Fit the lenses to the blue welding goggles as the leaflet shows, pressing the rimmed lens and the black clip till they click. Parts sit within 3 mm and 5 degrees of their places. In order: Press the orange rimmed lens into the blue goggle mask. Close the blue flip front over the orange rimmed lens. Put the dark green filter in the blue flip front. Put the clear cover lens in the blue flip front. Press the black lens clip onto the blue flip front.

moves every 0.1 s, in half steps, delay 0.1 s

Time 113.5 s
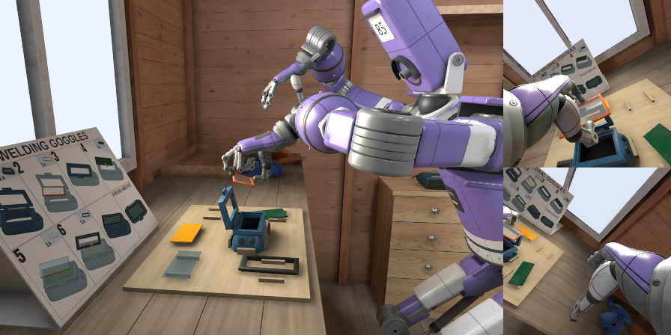C513 R527518526500600500400500508096t515488623i521606624m504606625r487607622e583511580 L498560453471595504596530499028t517482607i516422608m506455563r490457556e554526375

L516554473497520503500
L511548480499512504500
L507534487500506502500
L504522493500504500500
L501512496
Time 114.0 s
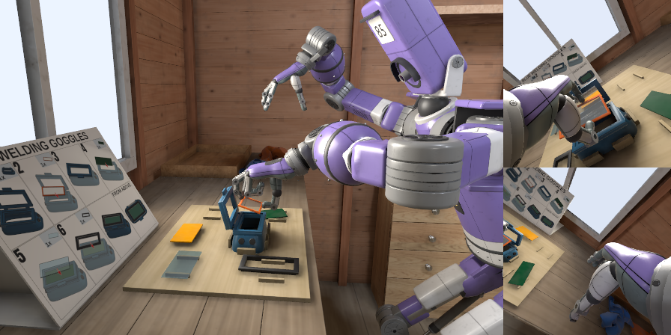C513 R527518526500600500400500508096t515488623i521606624m504606625r487607622e583510580 L501572447468595505594532486028t517482607i516422608m506455563r490457556e560532367

L500508498
hold
hold
hold
L498508502504500501500
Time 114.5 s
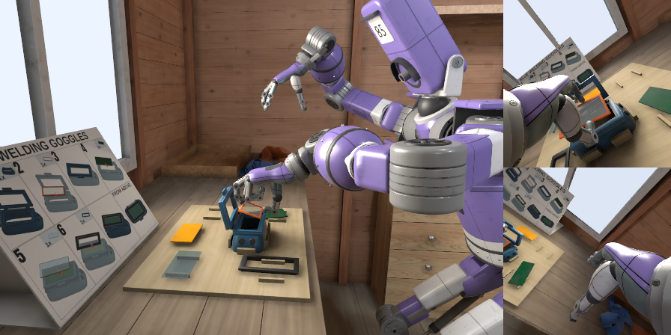C513 R527518526500600500400500508096t515488623i521606624m504606625r487607622e583510580 L501574447468595506594532486028t517482607i516422608m506455563r490457556e560532367

L495516503508500500500
L495520503508500500500
L495516505
L497514503
L497510503
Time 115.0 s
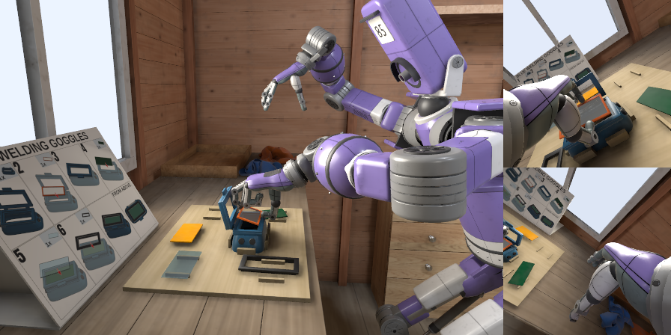C513 R527518526500600500400500508096t515488623i521606624m504606625r487607622e583510580 L500578448468594510594533487028t517482607i516422608m506455563r490457556e560535367

L504506501e498496500
L508504502502500500500
L507502504
R500498500 L503502507t498492498i502511496m500500499r500499499
hold
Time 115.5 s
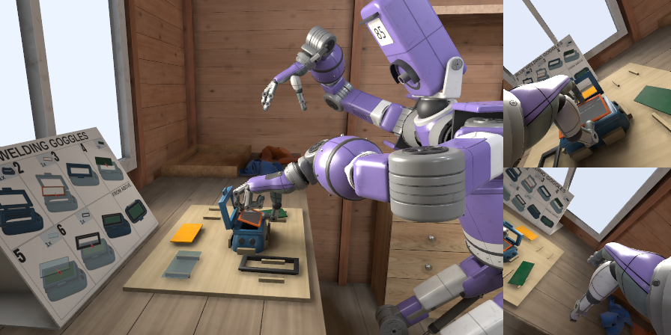C513 R527518526500600500400500508096t515488623i521606624m504606625r487607622e583511580 L501579449468594510593533488028t517481607i516422608m506455563r490457556e560535367

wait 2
Lt499494498i501508497
Lt500498499i501503499
Lt500501500i500500501
L500500502t500502501i500499503
Li499498504
